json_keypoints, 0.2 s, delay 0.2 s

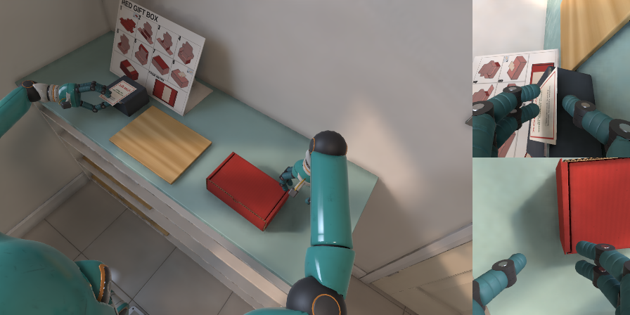R 633 -249 959, 6 5 -100, 4 100 5, 52, tips 0 -35 145, 12 34 146, -12 34 146. L 556 501 897, 70 -68 -22, -31 0 -95, 23, tips 0 21 146, 12 -20 147, -12 -20 146. Base. Camera 214 -292 1645, 48 30 -82, 60 -80 7
{"right": {"points": [626.0, -254.9, 1079.0, 631.1, -285.1, 957.5, 634.2, -213.2, 961.2], "thumb": [0.0, -35.5, 145.4], "index": [11.5, 33.9, 146.3], "middle": [-11.5, 33.5, 146.4]}, "left": {"points": [471.9, 582.3, 923.8, 549.1, 500.7, 876.3, 562.4, 500.8, 917.5], "thumb": [0.0, 20.6, 145.6], "index": [11.5, -19.6, 146.6], "middle": [-11.5, -19.9, 146.4]}, "base": [0.0, 0.0, 0.000]}

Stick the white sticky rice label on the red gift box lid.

{"right": {"points": [626.0, -254.9, 1078.8, 631.1, -285.1, 957.3, 634.2, -213.2, 960.9], "thumb": [0.0, -35.5, 145.3], "index": [11.5, 33.4, 146.6], "middle": [-11.5, 33.7, 146.4]}, "left": {"points": [471.8, 582.4, 924.0, 550.9, 500.9, 882.2, 560.5, 501.0, 911.8], "thumb": [0.0, 13.6, 145.7], "index": [11.5, -13.0, 146.6], "middle": [-11.5, -13.5, 146.4]}, "base": [0.0, -0.1, 0.000]}
